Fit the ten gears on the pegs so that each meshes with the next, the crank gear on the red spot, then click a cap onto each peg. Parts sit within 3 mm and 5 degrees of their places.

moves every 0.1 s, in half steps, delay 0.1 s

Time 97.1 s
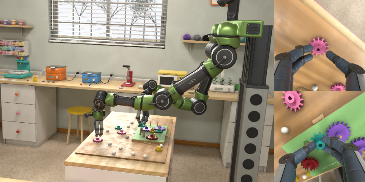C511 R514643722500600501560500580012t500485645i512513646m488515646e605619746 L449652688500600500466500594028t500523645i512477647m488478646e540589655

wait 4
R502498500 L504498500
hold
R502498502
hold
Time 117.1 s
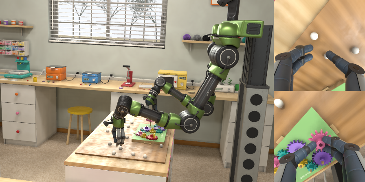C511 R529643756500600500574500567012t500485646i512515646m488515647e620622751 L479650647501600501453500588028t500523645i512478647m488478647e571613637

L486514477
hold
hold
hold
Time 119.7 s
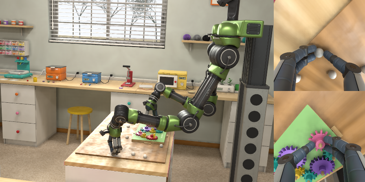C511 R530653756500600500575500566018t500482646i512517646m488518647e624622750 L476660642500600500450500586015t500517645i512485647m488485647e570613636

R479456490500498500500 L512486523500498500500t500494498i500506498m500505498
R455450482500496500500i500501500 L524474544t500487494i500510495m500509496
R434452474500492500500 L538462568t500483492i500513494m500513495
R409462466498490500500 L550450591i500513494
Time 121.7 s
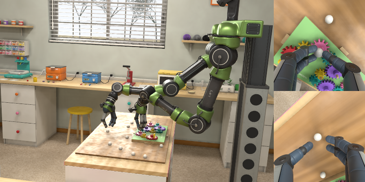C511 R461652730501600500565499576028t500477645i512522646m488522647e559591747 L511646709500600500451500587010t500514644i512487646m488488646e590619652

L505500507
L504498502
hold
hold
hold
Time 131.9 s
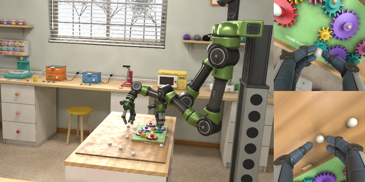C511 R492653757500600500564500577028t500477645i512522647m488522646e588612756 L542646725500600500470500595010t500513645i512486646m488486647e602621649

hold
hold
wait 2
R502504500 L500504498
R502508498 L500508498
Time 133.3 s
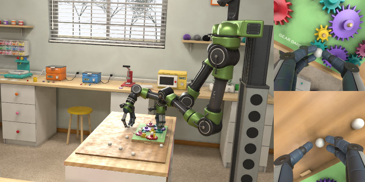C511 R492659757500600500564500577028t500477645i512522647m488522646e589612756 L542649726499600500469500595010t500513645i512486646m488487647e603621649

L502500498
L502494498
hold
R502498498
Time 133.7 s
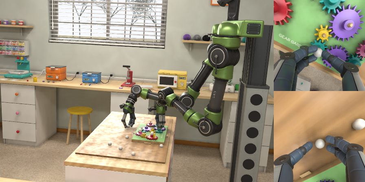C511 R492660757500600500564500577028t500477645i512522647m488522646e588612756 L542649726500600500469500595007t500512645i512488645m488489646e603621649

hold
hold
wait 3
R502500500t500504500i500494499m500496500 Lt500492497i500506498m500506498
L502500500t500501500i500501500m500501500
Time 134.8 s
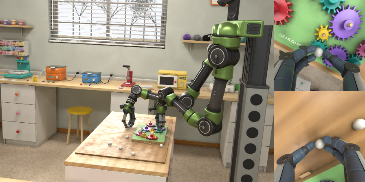C511 R492660757500600500564500577017t500482645i512515646m488517646e589613756 L542649726500600500469500595014t500516646i512484646m488485646e603621649

R510490497t500502500i500495500m500496500 L497474488500502500500i500492500m500492500
R524482496t500501500i500499500m500499500 L490466475i500496500m500495500
R547468496t500507497i500495498m500496498 L478468450
R569456494t500514494i500491495m500491496 L466474427
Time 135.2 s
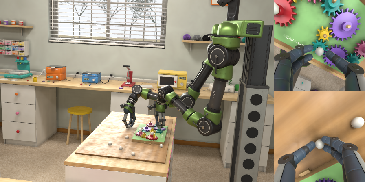C511 R494659757500600500564500577014t500483646i512513647m488515647e590613756 L541646725500600500470500595028t500523646i512477646m488478646e602621649

R591442494t500517492i500488494m500488495 L455484400
R609436492i500488495 L446490381498498500500
R621438491t500514494m500488496 L441496368498496500500
R625446491 L438498364498494500500
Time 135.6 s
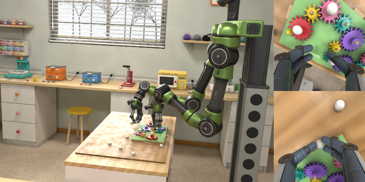C511 R505652756499600500564500576010t500486644i512512646m488514646e599617755 L535643713500600500470500595028t500523646i512477646m488478646e603622646

R627460491 L436498362500494500500
R625474491m500488495 L436500362500494500500
R619488492 L438500360498494500500
R607498491 L438500362498494500500
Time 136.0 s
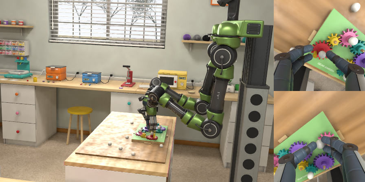C511 R526645755499600500564500576010t500486644i512512646m488514646e614621752 L524643689500600501467499594028t500523646i512478646m488478646e604622643

R587506494 L438504362498494502500
R567510494 L436510362498494502500
R544510498 L436520362
R528508498 L436530364498496500500
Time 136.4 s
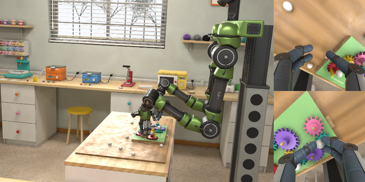C511 R539645754500600500564500577010t500486644i512512646m488514646e628622750 L515644668500600501464500593028t500523646i512478646m488478646e601621642

L441536370
L448540385
L460536406
L470530429500504502500
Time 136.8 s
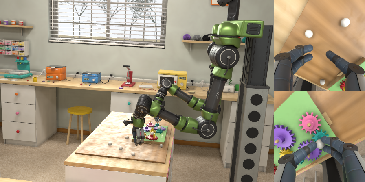C511 R542646754500600500564500577010t500486644i512512646m488514646e631622749 L505649649501600500463500593028t500523646i512478646m488478646e594621640

L480522452500506502500
L489514471
L495508486498504500500
L499502494
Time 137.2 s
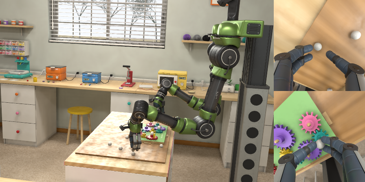C511 R542646754500600500564500577010t500486644i512512646m488514646e631622749 L502653641500600501465500594028t500523646i512478646m488478646e591620638

hold
hold
hold
R502504500 L500502500
R502508500 L500508500
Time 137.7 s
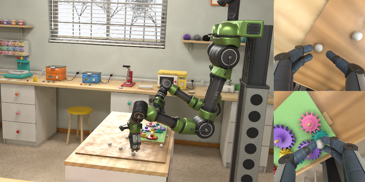C511 R542646754500600500564500577010t500486644i512512646m488514646e631622749 L502653641500600500465500594028t500523646i512478646m488478646e590620637

R502514500t500513495i500487495m500488495 L500516500
R502514500 L502524500
R502516500 L502528500
R502516500 L502526500
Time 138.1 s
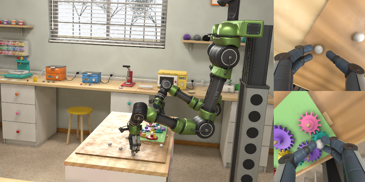C511 R542648754500600500564500576010t500486644i512512646m488514646e632622749 L501655641500600500465500594028t500523646i512478646m488478646e590620637

R502516500 L502520500
R502514500 L502514500
hold
R502510500498500500500 L502504500
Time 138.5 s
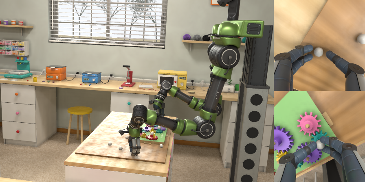C511 R542650754500600500564500577006t500487644i512510645m488512645e632622749 L502659641500600500465500594028t500523646i512478646m488478646e591620638

R502502500
R502496500
R502496498
R502496498
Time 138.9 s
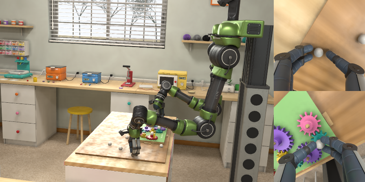C511 R542649754500600500564500577009t500486644i512511646m488513645e632622749 L502660641500600500465500594028t500523646i512478646m488478646e591620638

hold
hold
Rt500510496i500491496m500492497 L502500500t500496500i500503500m500504500
R502500498t500504499i500497499m500497499 L502502500502500502500t500495500i500504500
Rt500499500i500501500m500501500 Lt500495500i500504500m500504500
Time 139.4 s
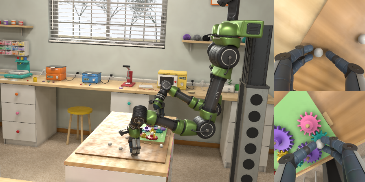C511 R542649754500600500564500577009t500486644i512511646m488513646e632622749 L502660641500600500465501594025t500521646i512479646m488480646e591620638

R502500500t500498500i500502500m500502500 Lt500495500i500504500m500505500
R496494504t500497500i500503500m500503500 Lt500495500i500504500
R483486511t500496500i500504500m500504500 L502498502500502500500t500495500i500504500m500505500
R462474523t500494500i500509500m500507500 L503492508t500497500i500504500m500502500
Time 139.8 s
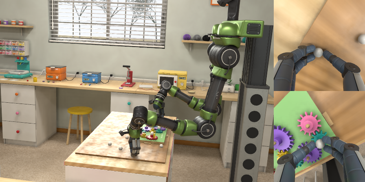C511 R541649754500600500564500577015t500483645i512514646m488516646e632622749 L502660641500600500465500594015t500516646i512483646m488484647e592620638

R441466535500502500500i500507500m500507500 L508486523500504500500t500498499i500501500m500501500
R420466547 L514474545500506500500t500492497i500505498m500505498
R407474556500504500500t500499501m500501501 L520464568500512500500t500486494i500509496m500510496
R398488559 L526450593500516500500t500483492i500513495m500514494
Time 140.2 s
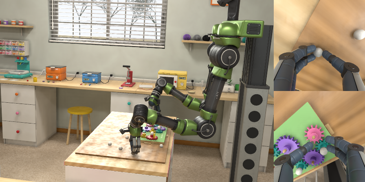C511 R532645759500600500565500576028t500478645i512522646m488523646e623622751 L503658645500600500468500595012t500514645i512484646m488485647e592620638

R394502561 L531444609500520500500
R392516563m500499500 L535446622500522500500i500513495
R394526563 L537454626500524500500
R400534559 L537464626500524500500m500514495
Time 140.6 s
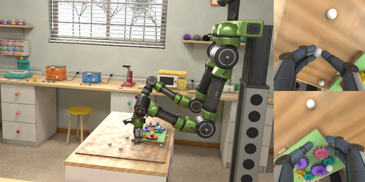C511 R516645768501600499566500575028t500477646i512522646m488523647e607619756 L507650661499600500477500597010t500512644i512485646m488486646e593620641

R411538552502498502500 L537476626502524500500
R428536542 L537484628502522498500
R445530531 L537492626502522498500
R464520521500498502500 L534496617502520500500
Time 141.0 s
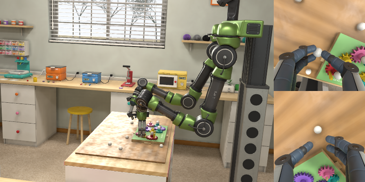C511 R502651776501600499565500576028t500477646i512522646m488522647e594614762 L512646680500600499489500599010t500512644i512485646m488486646e593620644

R479514512500498502500 L531498605502518500500
L527498585502514500500
L520498564
L514500543
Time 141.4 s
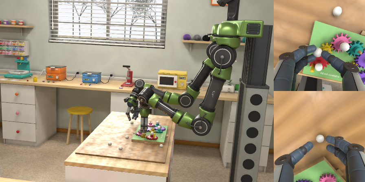C511 R499653779500600499564500576028t500477646i512522646m488522647e590612763 L516646695500600500498500600010t500512644i512485646m488486646e592620648

L510500527
hold
hold
hold
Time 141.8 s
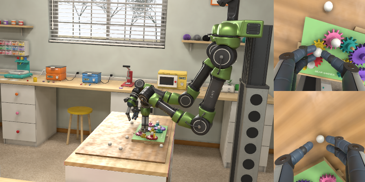C511 R498654779500600499564501577028t500477646i512522646m488522647e590612763 L518646701500600500500500600010t500512644i512485646m488486646e592620649

Lt500486494
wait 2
L502502500
L502508500
L502512500
L502514500
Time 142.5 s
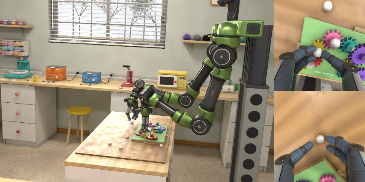C511 R498654779500600499564501577028t500477646i512522646m488522647e590612763 L518647701500600500500500600010t500512644i512485646m488486646e592620649

L502514500
L502514500
L502514500
L502514498
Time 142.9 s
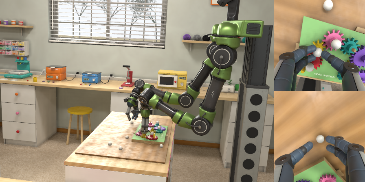C511 R498653779500600499564501577028t500477646i512522646m488522647e590612763 L518649701500600500500500600010t500512644i512485646m488486646e593620649

hold
L502510498t500488495i500514494m500513494
L502502500
L502496500
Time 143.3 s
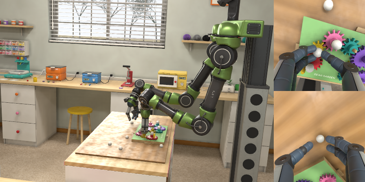C511 R499653779500600499564501577028t500477646i512522646m488522647e590612763 L518649701499600500500500600008t500511644i512486645m488487646e593620649

R500498500 L502494500
hold
hold
hold
hold
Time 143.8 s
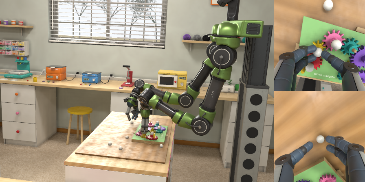C511 R498653779500600499564501577028t500477646i512522646m488522647e590612763 L518649701500600500500500600009t500512645i512486646m488487646e593620649

L502498498t500490496i500510497m500509497
L502500498t500497499i500503499m500503499
Lt500501500i500499500m500499500
Lt500502500i500498500m500498500
L502494500t500503500i500497500m500497500
L500484498t500504500i500496500m500496500
L495472492500498500500t500508500i500493500m500493500
L488466481500492500500i500495500m500495500
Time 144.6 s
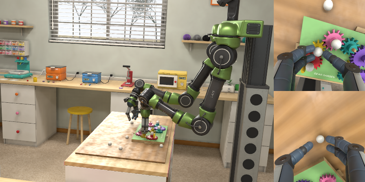C511 R498653779500600499564501577028t500477646i512522646m488522647e590612763 L518649701500600500500500600017t500516645i512482646m488483646e593620649

L471468461500486500500i500498500
L455474442500478500500
L439484422500470500500
L428492407500466500500
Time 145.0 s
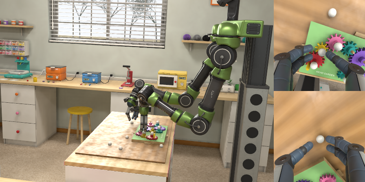C511 R498653779500600499564501577028t500477646i512522646m488522647e590612763 L514644697500600500494500600028t500523645i512477646m488478646e590619649

L421502397500462500500
L417508392498462500500
L415520392498462500500
L417528392498464502500
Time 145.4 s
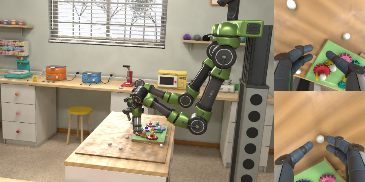C511 R498653779500600499564501577028t500477646i512522646m488522647e590612763 L503644683500600501476499597028t500523645i512478646m488478646e586619646

L421536399500466502500
L430540409500470502500
L442536427500476502500
L459532444498482502500
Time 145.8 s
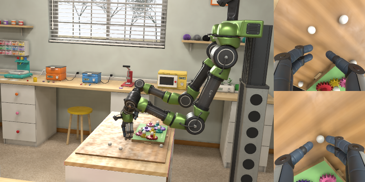C511 R498653779500600499564501577028t500477646i512522646m488522647e590612763 L490649667500600501458500591028t500523645i512478646m488478646e580617643

L473522463498488502500
L484514477
hold
L497502494500498500500
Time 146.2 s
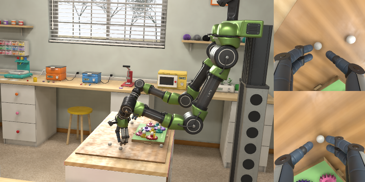C511 R498653779500600499564500577028t500477646i512522646m488522647e590612763 L484653660500600500451500587028t500523645i512478646m488478646e577616642

L500500498
hold
hold
L502502500
L502508500
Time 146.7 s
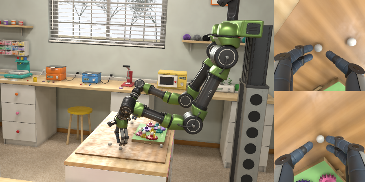C511 R498653779500600499564500577028t500477646i512522646m488522647e590612763 L484653659500600500450500587028t500523645i512478646m488478646e577616641

L502516500
L502524500
L502526498
L502526498
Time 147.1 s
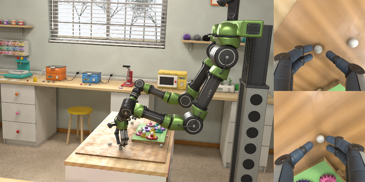C511 R498653779500600499564500577028t500477646i512522646m488522647e590612763 L484655659500600500450500587028t500523645i512478646m488478646e577616641

L502522498
L502514500
L502508500
hold
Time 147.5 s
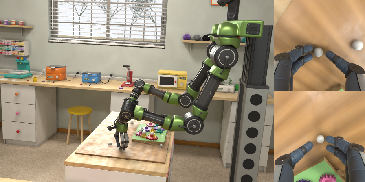C511 R498653779500600499564500577028t500477646i512522646m488522647e590612763 L484659659500600500450500587028t500523645i512478646m488478646e578616641

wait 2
L502500500t500497500i500503500m500503500
L502502500t500496500i500504500m500504500
Lt500496500i500504500
Lt500496500i500504500m500504500
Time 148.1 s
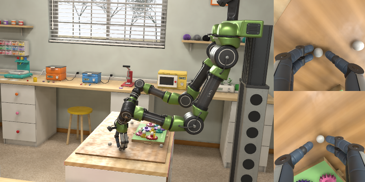C511 R498653779500600499564500577028t500477646i512522646m488522647e590612763 L484660659500600500450500587024t500521645i512480646m488480646e578616641

Lt500496500i500504500m500504500
L502498500t500496500i500504500m500504500
L505492508500498500500t500496500i500504500m500504500
L510482519t500501500i500501500m500499500
